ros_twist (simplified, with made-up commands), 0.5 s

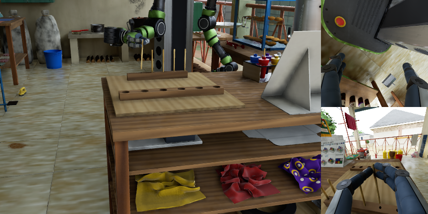R 458 -629 973, 98 -22 -4, -22 -98 0, 3, tips 0 -11 145, 12 8 146, -12 9 146. L 37 205 525, -38 -14 -91, -86 -32 41, 126, tips 0 75 145, 12 -74 147, -12 -74 146. Base. Camera 1647 -1392 1179, -76 55 -33, 59 81 1

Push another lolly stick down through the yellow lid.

right_twist: {linear: {x: 0.170, y: 0.136, z: 0.052}, angular: {x: -0.01, y: 0.00, z: 0.03}}
right_gripper: {position: 0.000}
right_thumb: {thumb_x: 0.000, thumb_y: 0.000, thumb_z: 0.000}
right_index: {index_x: 0.000, index_y: 0.000, index_z: 0.000}
right_middle: {middle_x: 0.000, middle_y: 0.000, middle_z: 0.000}
left_twist: {linear: {x: 0.000, y: 0.000, z: 0.000}, angular: {x: 0.00, y: 0.00, z: 0.00}}
left_gripper: {position: 0.126}
left_thumb: {thumb_x: 0.000, thumb_y: 0.000, thumb_z: 0.000}
left_index: {index_x: 0.000, index_y: 0.000, index_z: 0.000}
left_middle: {middle_x: 0.000, middle_y: 0.000, middle_z: 0.000}
cmd_vel: {linear: {x: 0.000, y: 0.000}, angular: {z: 0.000}}
